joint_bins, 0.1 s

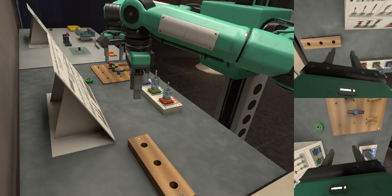R joints 99 52 -96 109 -85 89 -36, 551 -253 133, 0 0 -100, -100 -5 0, 61. L joints 94 35 -84 88 -87 99 -141, 646 178 185, 0 0 -100, -26 -96 0, 49. Torso joints 580. Base. Camera 888 659 453, -45 -76 -48, -88 47 7

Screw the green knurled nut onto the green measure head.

124 128 129 122 125 126 89 141 128 128 128 128 128 128 128 114 128 128 128 128
